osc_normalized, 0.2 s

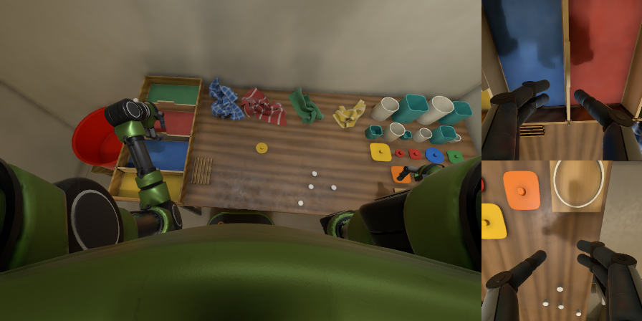R 259 -610 127, 0 0 -100, -100 -2 0, 45, tips 0 -32 146, 12 30 147, -12 30 147. L 501 340 118, 0 1 -100, 98 -21 0, 36, tips 0 27 146, 12 -26 146, -12 -26 147. Base. Head 0 69. Camera 88 -1 836, 36 0 -93, 0 -100 0

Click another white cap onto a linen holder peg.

[0.000, 0.000, 0.000, 0.000, 0.000, 0.000, 0.28, 0.000, 0.000, 0.000, 0.000, 0.000, 0.000, 0.000, 0.000, 0.000, -0.091, -0.177, 0.007, 0.004, -0.002, -0.216, 0.43, 0.000, 0.000, 0.000, 0.000, 0.000, 0.000, 0.000, 0.000, 0.000, 0.000, 0.000, 0.000, 0.000, 0.000]
